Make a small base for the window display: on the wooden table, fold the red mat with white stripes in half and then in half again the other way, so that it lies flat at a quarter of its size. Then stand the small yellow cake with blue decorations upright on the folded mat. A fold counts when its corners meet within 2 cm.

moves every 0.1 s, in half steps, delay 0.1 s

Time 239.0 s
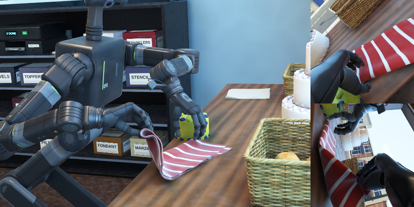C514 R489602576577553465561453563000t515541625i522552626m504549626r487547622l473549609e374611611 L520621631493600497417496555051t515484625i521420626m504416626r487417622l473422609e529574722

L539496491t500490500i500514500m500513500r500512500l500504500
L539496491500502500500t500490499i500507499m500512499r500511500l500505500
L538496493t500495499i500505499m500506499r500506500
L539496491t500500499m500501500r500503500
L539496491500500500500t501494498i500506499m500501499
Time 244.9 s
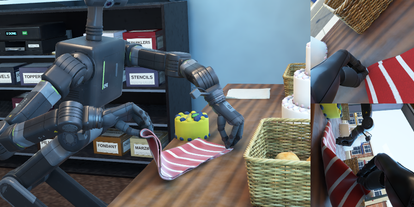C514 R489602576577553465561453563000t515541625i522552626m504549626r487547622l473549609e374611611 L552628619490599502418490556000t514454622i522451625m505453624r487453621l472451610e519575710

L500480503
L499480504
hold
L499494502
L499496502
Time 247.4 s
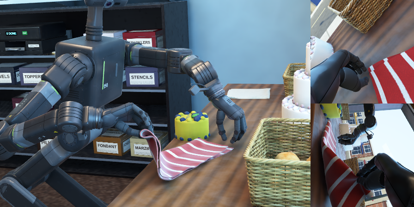C514 R489602576577553465561453563000t515541625i522552626m504549626r487547622l473549609e374611611 L553625622495600508418491556014t515468624i521439625m504439625r487438622l472437610e521572711

L498502499500500500500
hold
hold
L497502500498500496500
L494508498495500493500
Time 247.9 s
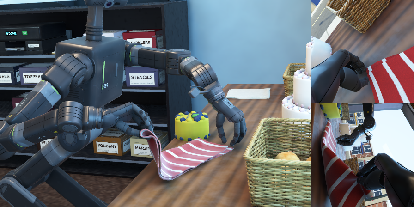C514 R489602576577553465561453563000t515541625i522552626m504549626r487547622l473549609e374611611 L553626621495600508418491556014t515468624i521439625m504439625r487438622l472437610e519573710

L496512499
L499510502
hold
Lt500498500i500501500r500505500l500504500
Lt501493498i500504499m500502499r500506500l500505500
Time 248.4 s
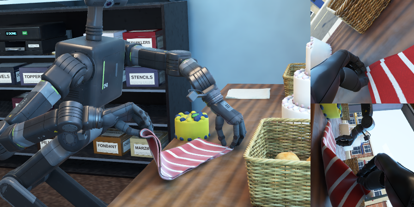C514 R489602576577553465561453563000t515541625i522552626m504549626r487547622l473549609e374611611 L552628620498600506417495556014t515468624i521439625m504439625r487438622l472437610e520574710

Lt501488497i500506498m500503499
Lt501490497
Lt501495499r500501500l500501500
Lt500500501i500501500r500501500l500501500
L497500503t500503501
L500500503t501491496i500507498m501503499r500501500l501502500
L503500500t503476488i499515494m501508497r500502500
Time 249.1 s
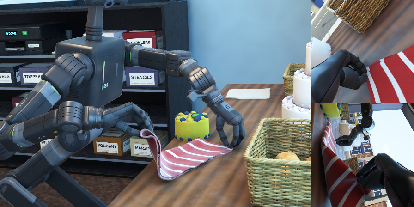C514 R489602576577553465561453563000t515541625i522552626m504549626r487547622l473549609e374611611 L552628620498600506417495556002t515459622i521443624m504442624r487445622l472442610e520574710

L504500498t505466479i499520490m501511495
L504500498t505472482i499518491m500508497
L506500500i499520491m500508497r500501500l500501500
L506500500t507474484r500501500l500502500
L507500498t501509506i500499502m500500503r500505500l500506500
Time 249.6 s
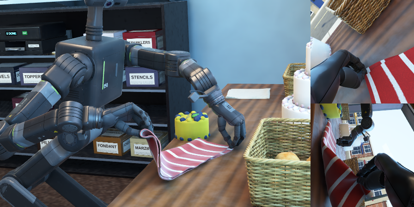C514 R489602576577553465561453563000t515541625i522552626m504549626r487547622l473549609e374611611 L554629619497600506417495556000t514450618i521447623m504447623r487447622l473444610e518574709

L505500497t501508506i499500502m500501503r500505500
Lt501505504i499501501m500502501r500505500l500504499
Lt501500502i500504500m500505500
Lt502497501i500504500m500506500l500501500
Li500504499
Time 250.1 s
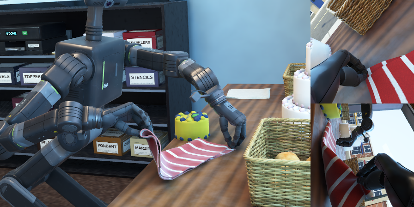C514 R488602576577553465561453563000t515541625i522552626m504549626r487547622l473549609e374611611 L555628619497600506418495556000t513457624i521449625m504448626r487453622l473451609e517574707

Lt503488495i499506497m501505497
Lt505469486i498516493m501510494
Lt508454473i497524487m501514491
Lt509454471i497525486m502515491
Lt510457472
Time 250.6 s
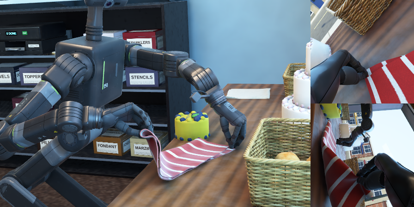C514 R489602576577553465561453563000t515541625i522552626m504549626r487547622l473549609e374611611 L555629618497600506418495556000t512453624i520452625m503450626r487453622l472451609e517574707

Li497523487
Lt509460473
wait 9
L502488507
L502474510
L504472514
